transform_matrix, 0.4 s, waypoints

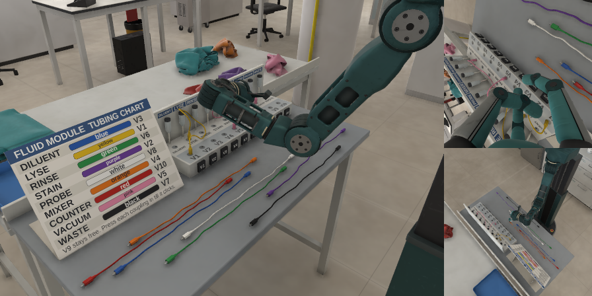R 509 -29 1071, 15 -56 -82, -1 83 -56, 27, tips 0 29 107, 15 9 152, -16 9 152. Base. Camera -168 782 1625, 59 -60 -54, -72 -69 0
matrix: -0.988 -0.005 0.154 0.509 -0.091 0.827 -0.555 -0.029 -0.124 -0.563 -0.817 1.071; gripper: 0.027; thumb: 0.000 0.029 0.107; index: 0.015 0.009 0.152; middle: -0.016 0.009 0.152
base: 0.000 0.000 0.000

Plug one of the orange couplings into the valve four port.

matrix: -0.991 -0.103 0.080 0.494 -0.131 0.759 -0.638 -0.033 0.005 -0.643 -0.766 0.928
